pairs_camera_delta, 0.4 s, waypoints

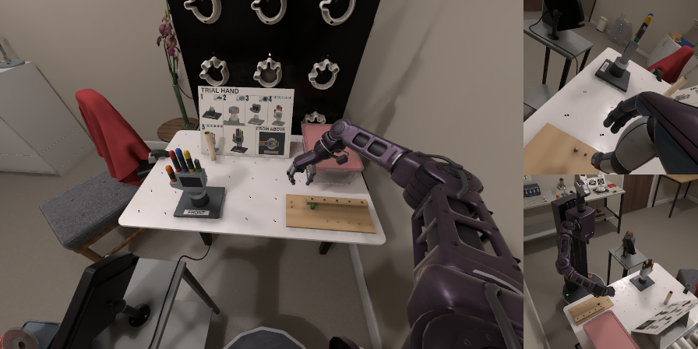R 130 24 654, -3 83 56, -99 -11 11, 34, tips 13 16 105, 20 62 105, 5 63 105, -8 34 55, -18 33 50. Base. Head -14 46. Camera 614, 0 -70 -72

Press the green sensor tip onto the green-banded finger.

position x=+56 y=+59 z=+39 rotation rx=+0.9 ry=-7.2 rz=-7.8 grip=-1 thumb thumb_x=+0 thumb_y=+0 thumb_z=+0 middle middle_x=+0 middle_y=+0 middle_z=+0 ring ring_x=+0 ring_y=+0 ring_z=+0 little little_x=+0 little_y=+0 little_z=+0 | base forward=+0 left=+0 turn_left=+0.0
